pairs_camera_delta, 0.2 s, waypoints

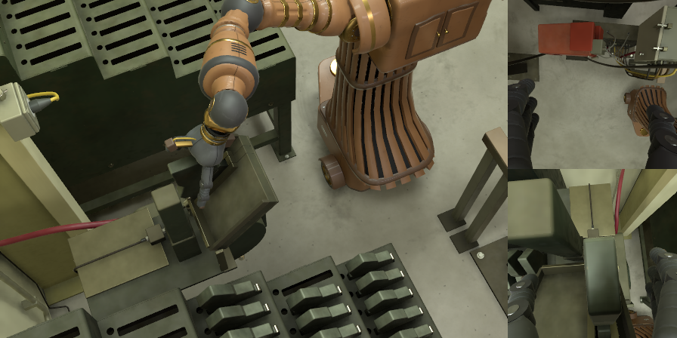R -140 8 1546, -39 54 75, -38 -83 40, 126, tips 0 -76 145, 23 74 146, 0 74 147, -23 74 147. L 1214 -537 1747, 12 57 82, -92 37 -12, 126, tips 0 76 145, 23 -74 147, 0 -74 147, -23 -74 147. Camera 2698, -5 -43 -90

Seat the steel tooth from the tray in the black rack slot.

R: position x=-1 y=+1 z=+0 rotation rx=+0.0 ry=+0.0 rz=+0.0 grip=-30 thumb thumb_x=+0 thumb_y=+34 thumb_z=+9 index index_x=+0 index_y=-19 index_z=+7 middle middle_x=+0 middle_y=-18 middle_z=+6 ring ring_x=+0 ring_y=-19 ring_z=+7 | L: position x=-1 y=+0 z=-1
